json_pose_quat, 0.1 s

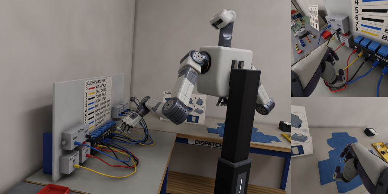R 384 -459 227, 36 4 -93, 10 -99 0, 19, tips 17 23 106, 17 70 107, 6 44 75, -10 40 66, -21 39 59. L 278 509 151, 32 17 -93, 35 -93 -5, 18, tips 17 -24 107, 17 -71 107, 6 -44 74, -10 -40 66, -21 -39 60. Base. Camera -836 1130 574, 81 -56 -16, -55 -83 7
{"right": {"position": [0.384, -0.459, 0.227], "rotation": [0.010, -0.982, -0.051, -0.184], "gripper": 0.019, "thumb": [0.017, 0.023, 0.106], "index": [0.017, 0.070, 0.107], "middle": [0.006, 0.044, 0.075], "ring": [-0.010, 0.040, 0.066], "little": [-0.021, 0.039, 0.059]}, "left": {"position": [0.278, 0.509, 0.151], "rotation": [0.057, -0.967, -0.173, -0.177], "gripper": 0.018, "thumb": [0.017, -0.024, 0.107], "index": [0.017, -0.071, 0.107], "middle": [0.006, -0.044, 0.074], "ring": [-0.010, -0.040, 0.066], "little": [-0.021, -0.039, 0.060]}, "base": [0.000, 0.000, 0.000]}

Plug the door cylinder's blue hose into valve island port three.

{"right": {"position": [0.385, -0.459, 0.227], "rotation": [0.009, -0.982, -0.050, -0.183], "middle": [0.006, 0.044, 0.074], "ring": [-0.010, 0.041, 0.066]}, "left": {"position": [0.228, 0.503, 0.178], "rotation": [0.019, -0.982, -0.039, -0.183], "thumb": [0.017, -0.023, 0.106], "index": [0.017, -0.070, 0.108], "ring": [-0.010, -0.041, 0.065], "little": [-0.022, -0.039, 0.059]}}
